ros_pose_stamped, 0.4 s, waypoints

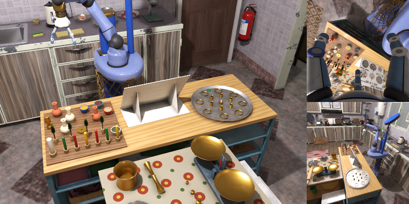R 177 -357 422, 0 0 -100, 0 100 0, 142, tips 0 -82 147, 71 41 147, -71 41 147. Base. Camera 1946 -534 1176, -74 32 -59, 40 92 0
pose: {position: {x: 0.1767, y: -0.3571, z: 0.4219}, orientation: {x: 0.000, y: -1.000, z: 0.000, w: 0.000}}
gripper: {position: 0.1421}
thumb: {thumb_x: 0.0000, thumb_y: -0.0818, thumb_z: 0.1467}
index: {index_x: 0.0708, index_y: 0.0407, index_z: 0.1467}
middle: {middle_x: -0.0707, middle_y: 0.0407, middle_z: 0.1467}
base: {forward: 0.0000, left: 0.0000, turn_left: 0.000}

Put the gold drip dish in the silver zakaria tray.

pose: {position: {x: 0.1759, y: -0.3562, z: 0.4224}, orientation: {x: 0.000, y: -1.000, z: 0.000, w: 0.000}}
base: {forward: 0.0364, left: -0.0496, turn_left: -0.085}
